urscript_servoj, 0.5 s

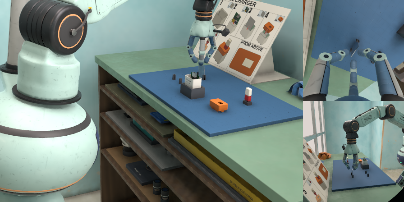R joints -32 59 47 -5 67 -151, 561 360 80, 0 0 -100, -100 -8 0, 26, tips 0 -21 147, 18 10 147, -18 11 147. Torso joints 268. Base. Camera -215 -1085 545, 35 86 -36, 93 -37 2
servoj([-0.5563, 1.0273, 0.8206, -0.0852, 1.1739, -2.6334])
rq_move(208)
set_thumb([0.000, -0.021, 0.147])
set_index([0.018, 0.010, 0.147])
set_middle([-0.018, 0.011, 0.147])
set_torso([0.268])
set_base([0.000, 0.000, 0.0000])

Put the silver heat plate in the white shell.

servoj([-0.5542, 1.0541, 0.8249, -0.0863, 1.1415, -2.6325])
rq_move(209)
set_index([0.017, 0.010, 0.147])
